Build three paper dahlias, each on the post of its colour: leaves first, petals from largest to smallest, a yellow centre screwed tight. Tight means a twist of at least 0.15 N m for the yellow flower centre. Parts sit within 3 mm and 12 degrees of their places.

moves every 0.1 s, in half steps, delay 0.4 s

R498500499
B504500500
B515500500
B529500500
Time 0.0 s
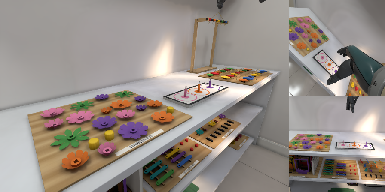C520 R576472388500600500418500557096t515488623i521606624m504606625r487607622l472604602e656415319

B541500500
R488502503 B548500500
B548500500
B542500500
B532500500
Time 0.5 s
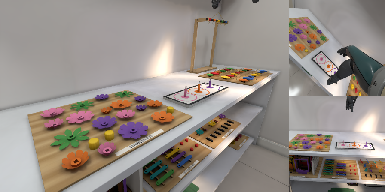C520 R568472393500600500418500557096t515488623i521606624m504606625r487607622l472604602e647415326

B518500500
hold
hold
hold
hold
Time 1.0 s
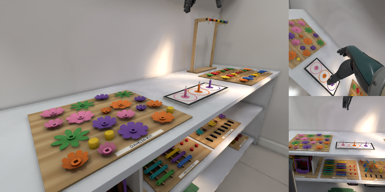C520 R550472406500600500418500557096t515488623i521606624m504606625r487607622l472604602e631415336

hold
hold
hold
hold
hold
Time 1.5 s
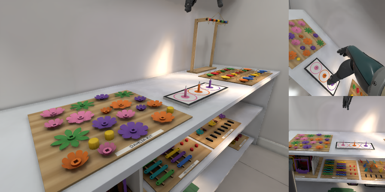C520 R552472405500600500418500557096t515488623i521606624m504606625r487607622l472604602e631415336

R499502497
R498514499e499518502
R496532498e499536502
R496546498e499548502
R498552499e499550502
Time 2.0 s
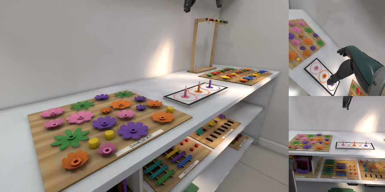C520 R551472405500600500418500557096t515488623i521606624m504606625r487607622l472604602e631415336

R499554497e499550502
R499548497e499548502
R497536497e500546500
R498520499
hold
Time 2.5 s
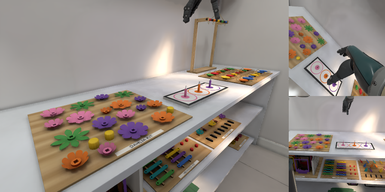C520 R551483405500600500418500557096t515488623i521606624m504606625r487607622l472604602e631424337

hold
R497500497
hold
hold
Rm500498500
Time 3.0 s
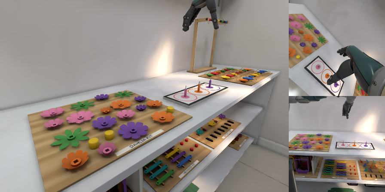C520 R551489405500600500418500557096t515488623i521606624m504606625r487607622l472604602e631432336

Ri498500500m500481499r500489501l500498501
Ri496500500m500456485r500458494l502476507
Ri495500500m502445462r502436467l506446496
Rm502458456r503448447l507438468
Ri498500500m502482468r502476456l504462454
Rl502488463
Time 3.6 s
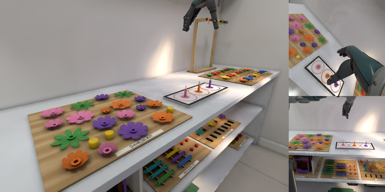C520 R551489405500600500418500557096t515488623i520606624m504595625r487600622l472603603e631432336

Rm500499494l500500484
Ri500499500m500499496r500501495l501500494
R499502502t500506501i500494501
R502508505t500511501i500489501m500500498
R505516513500502500500t500512501i499485498
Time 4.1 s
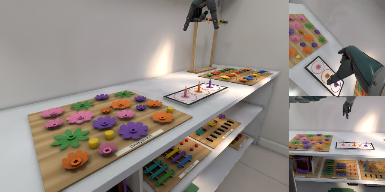C520 R551489405500600500418500557072t515488623i516605624m506544578r490540571l478539563e631432336

R508524521500504500500t500511499i499486492
R515536531500506500500t500511494i500487485e495514515
R519546539500508500500t500513485i501489485
R522554547500510500500t501511484i502490491
R524558553501510498500t501509488i501497497
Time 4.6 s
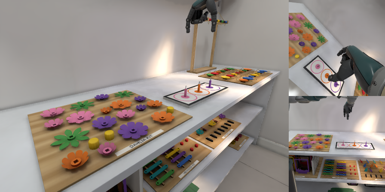C520 R553493408500600500419500559050t515501624i515587622m506544574r490540566l479539559e631432338

R526560554503510499500i500497499
R526562555503510499500i500498499
R525562555502510501500t500502499i500499499
R526560555500510500500t500505499i501496499m500500499r500500499l500500499
R527560556501510498500t500502500i500499501m501500500r500499500l500501500
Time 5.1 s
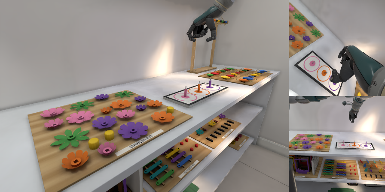C520 R559507421500600500424500565027t517518607i516575608m506544574r490540566l479539559e628436345

R526560555503510499500t500503500i500497500r500500499
R524558553503510499500t501507499i501493498m500500497r500500497l500501498
R522554547503510499500t500499500i500499500m499500500r500501500l500500501
R519546539501508498500t500498500i500503501r500500501l500499501
R516536532500506500500m500500502l500500501
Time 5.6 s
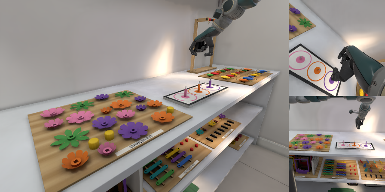C520 R567524437500600500430500572021t516522606i517572608m507543574r490540566l479539559e622441356

R512524523502504501500
R507514514l501500500
R503506503501502498500
hold
hold
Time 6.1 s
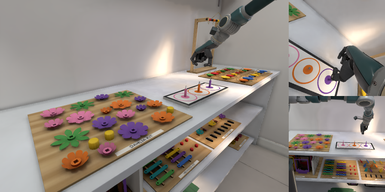C520 R572536447500600500435500576022t517522606i517572608m506543574r490540566l478540559e615446364

hold
R499496497
hold
R495498496
R490498493
R480500491
R462500487
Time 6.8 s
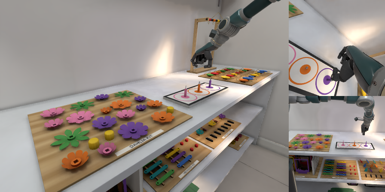C520 R573537448500600500436500577022t517521606i517572608m506544574r490540566l479539560e615447365

R445502482
R427502478
R415504475
R407504473
R407504473
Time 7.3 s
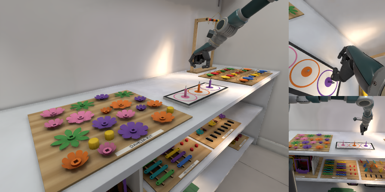C520 R569537447500600500436500577022t517521606i517572608m506544574r490540566l479539560e614446366

R408504471
R409504472
R409504472
R411506473
R425504477
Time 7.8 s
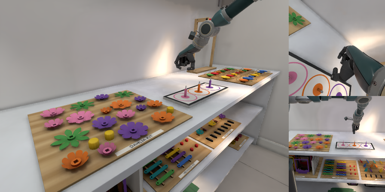C520 R547539442501600500435500576022t517521606i517572608m506544574r490540566l479539560e607443372

R441502480
R461502485
R476500489
R490500493
hold
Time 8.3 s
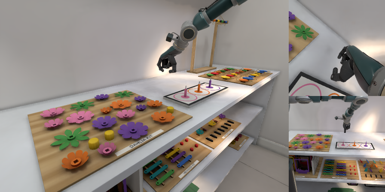C520 R522541436501600500436500577022t517521606i517572608m506544574r490540566l479539560e595447380

hold
R502498496
hold
hold
R501496494
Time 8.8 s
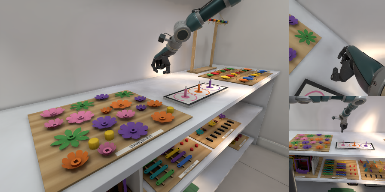C520 R518541435500600500436500577022t517521606i517572608m506544574r490540566l479539560e594447381

hold
R501498494
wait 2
R492500494
R479502493
R459506488
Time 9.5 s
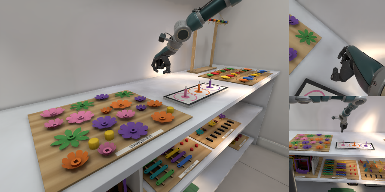C520 R518541434500600500436500576022t517521606i517572608m506544574r490540566l479539560e594447381

R441510484e455508521
R422514478
R410516475
R407518473e426520524
R409516474501500503500
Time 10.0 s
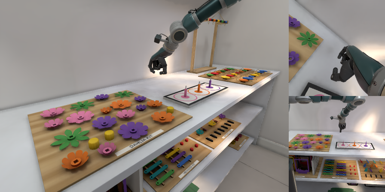C520 R510542432501600500436500577022t517521606i517572608m506544574r490540566l479539560e588449384

R407516473
R409516474e417520513
R418516476
R431512482
R454508486
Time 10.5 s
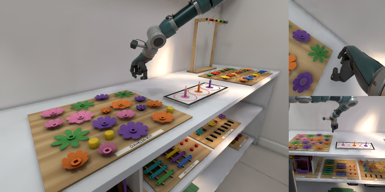C520 R485547427499600500436500576022t517521606i517572608m506544574r490540566l479539560e569454390

R472502489
R487500494
R497500497500500500500
R501498498
hold
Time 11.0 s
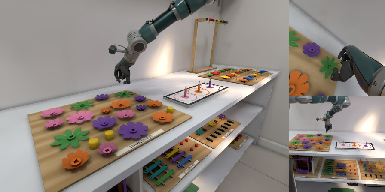C520 R469551423500600500436500577022t517521606i517572608m506544574r490540566l479539560e555458391

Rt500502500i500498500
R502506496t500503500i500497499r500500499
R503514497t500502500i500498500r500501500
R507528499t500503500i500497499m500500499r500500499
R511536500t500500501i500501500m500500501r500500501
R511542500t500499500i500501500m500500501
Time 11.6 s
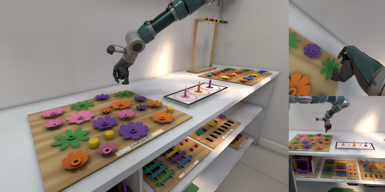C520 R468551423500600500436500577021t517522606i517572608m506544574r490540566l479539560e554458391

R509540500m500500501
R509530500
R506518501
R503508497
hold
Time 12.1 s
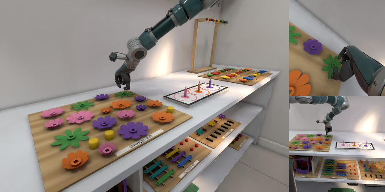C520 R470560423500600500436500576018t517524606i517570607m506543575r490540566l479539560e552463390

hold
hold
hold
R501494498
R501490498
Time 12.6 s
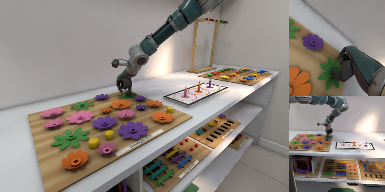C520 R471564424500600500436500577019t517523606i517571607m506543575r490540567l479539560e552465389

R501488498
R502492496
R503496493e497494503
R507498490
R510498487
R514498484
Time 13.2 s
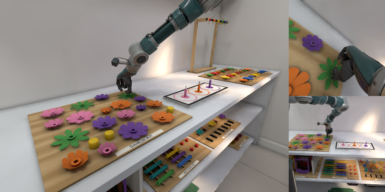C520 R471562424500600500436500577019t517523606i517571607m506543575r490540567l479539560e553464390

R514500480
R514500480
R513502482
R511502485
R508500488
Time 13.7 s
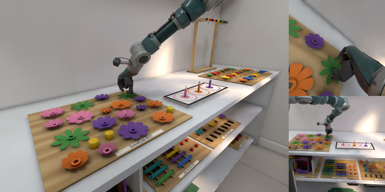C520 R474562421500600500436500577019t517523606i517571607m506543575r490540567l479539560e555463390

hold
hold
hold
hold
hold
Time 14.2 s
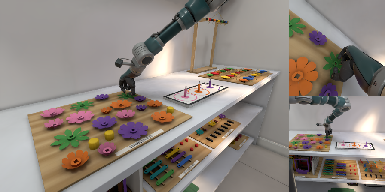C520 R476562418500600500436500577019t517523606i517571607m506543575r490540567l479539560e558463390

R501500498
R501502498
hold
R501502498501502498500
R501502498
R501502498500500500500
R501502498
hold
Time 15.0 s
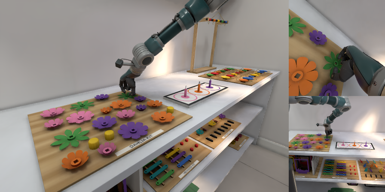C520 R476563418500600500436500577019t517523606i517571607m506543575r490540567l479539560e557464390

hold
hold
hold
R502500496
R502502496
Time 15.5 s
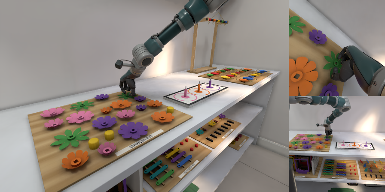C520 R476564418500600500436500577019t517523606i517571607m506543575r490540567l479539560e557464390

hold
R499502497
hold
R501502498
hold
R501502498
hold
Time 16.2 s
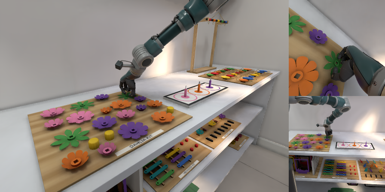C520 R476565418500600500436500577019t517523606i517571607m506543575r490540567l479539560e557464389

R499502497
hold
R501498498
R502498496
hold
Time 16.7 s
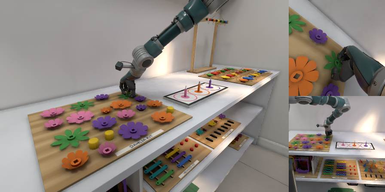C520 R476565418500600500436500577019t517523606i517571607m506543575r490540567l479539560e556465389

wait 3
Rt500501500i500499500
Rt501505500i500496500
hold
Ri501496500
Ri500496500
Rt500501500i500496500
Rt500502500i500496500
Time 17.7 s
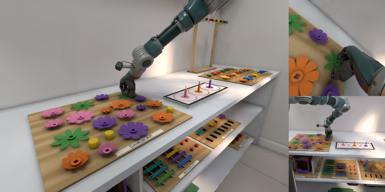C520 R476565418500600500436500577014t517527606i517568607m506543575r490540567l479539560e556465389

Rt500503500i501495500
Rt500503500
Ri500498500
Rt500501499i500499499m500500499r500500499
Rt500502498i500497498m500500497r500500497l500500498
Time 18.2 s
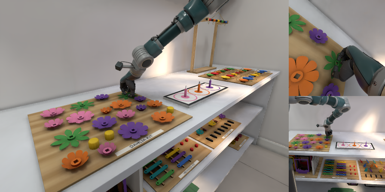C520 R476565418500600500436500577008t517530606i518562608m506543575r490540567l479539560e556465389

hold
Rt501504499i501495498m500500497r500500497l500500497
Ri501494498m500500497r500500497
R501496498m500500497r500500497l501501497
R501492498m500500497r500500497
R502488496
R502482496m500500497r500501497l500500498
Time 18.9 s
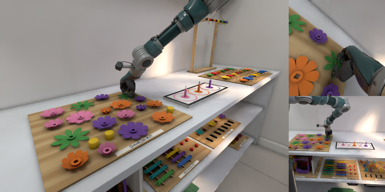C520 R476565418500600500436500577007t517531606i518562608m506543572r490540564l479539557e556465389

R501476498
R499472497m500500497r500501497l500500498
R499468497
R499464497t499505497m500501498r499501498l500501498
R500464496
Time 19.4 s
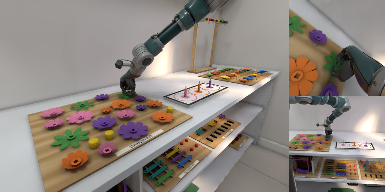C520 R476563418500600500436500577007t518531607i518561608m506544567r490540560l479540554e558464390

R501464498
R501468498m500501499r500502499l500501500
R499476497
R499486497
R502494496
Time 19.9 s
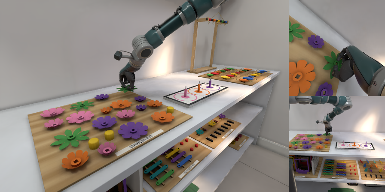C520 R476554418500600500436500577007t518531607i518561608m506544564r490542556l478541551e561459390

R502498496
hold
hold
hold
R505498498
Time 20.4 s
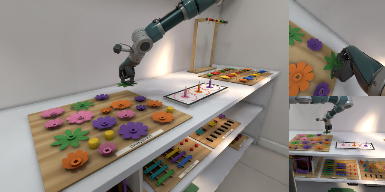C520 R476550418500600500436500577008t517531607i518561608m506545563r490543556l478542551e563458390

R509498500
R519496502
R527496503
R538494508
R546492510
R556490512
R564490514497500501500
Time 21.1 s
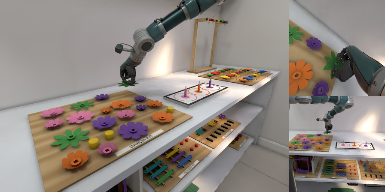C520 R479549419500600500436500577008t517531607i518561608m506545563r490543556l478542551e566457390

R576490517
R584490518
R589492521500502500500
R591492521
R591494521497500501500
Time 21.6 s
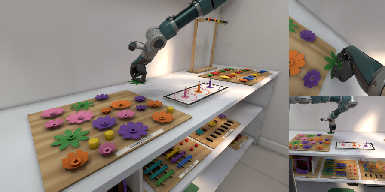C520 R493547423500600499436501577008t517531607i518561608m506545563r490543556l478542551e579453387

R591496521497500501500
R591498521
R594498520
R594498520497502501500
R592498520
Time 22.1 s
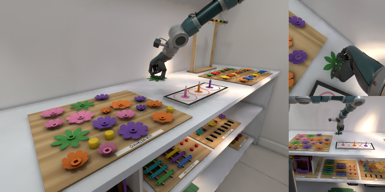C520 R515546428499600498437501577008t517531607i518561608m506545563r490543556l478542551e592449382

R586500519e527490479
R582502517
R582504517
R585504516500500500500
R585506516
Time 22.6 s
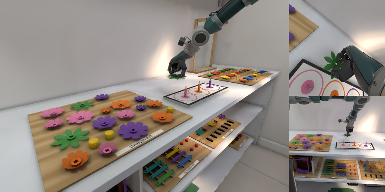C520 R540546434498600496437502578008t517531607i518561608m506545563r490543556l478542551e603444375

R582504517497500501500
R576504517
R569504513e519542478
R560506512
R551506510
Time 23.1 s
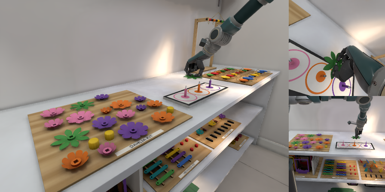C520 R565548440498600496438502578008t517531607i518561608m506545563r490543556l478542551e611445368

R542504508
R532502506
R523500504500502500500
R515498500e491500509
R507498499
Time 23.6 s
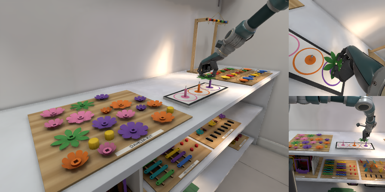C520 R581549444498600495438503578008t517531607i518561608m506545563r490543556l478542551e614452364

hold
hold
hold
hold
hold
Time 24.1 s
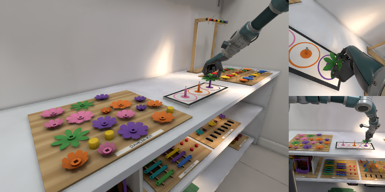C520 R587550446498600495438503579008t517531607i518561608m506545563r490543556l478542551e614453365

R499496497
hold
hold
hold
R498496495496500505500
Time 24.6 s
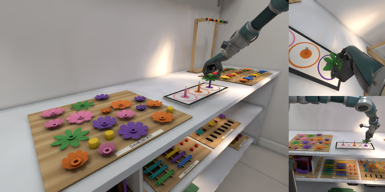C520 R587550446498600495438503579008t517531607i518561608m506545563r490543556l478542551e614453365

R498494495494502508500e481486522
hold
hold
hold
hold
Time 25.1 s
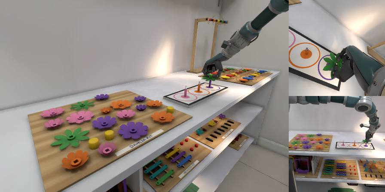C520 R587550446494600493439502579008t517531607i518561608m506545563r490543556l478542551e613452366

hold
hold
R498496495
hold
hold
R498496495
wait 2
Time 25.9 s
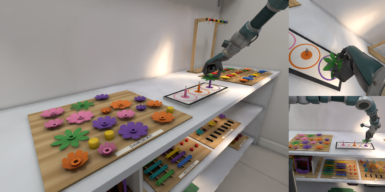C520 R587550445494600492439502579008t517531607i518561608m506545563r490543556l478542551e612451367

R498498495
R498500495
hold
R499500497e496508505
R497502497
R498502495
R498502495e497510503
R500504496e497512503
